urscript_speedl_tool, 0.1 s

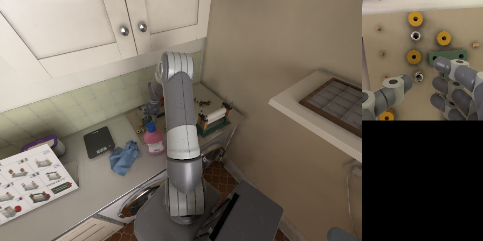R -218 775 675, -26 97 -3, -44 -9 89, 27, tips 0 -26 176, 30 24 178, 0 24 178, -30 24 178. Base. Head -49 49. Camera 861, 0 76 65, 100 0 0

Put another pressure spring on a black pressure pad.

speedl(in_tool([-0.001, 0.002, 0.004, 0.00, 0.00, 0.00]), a=5)
rq_move(209)
set_thumb([0.000, 0.000, 0.000])
set_index([0.000, 0.000, 0.000])
set_middle([0.000, 0.000, 0.000])
set_ring([0.000, 0.000, 0.000])
set_base([0.000, 0.000, 0.00])
set_head([0.00, 0.00])
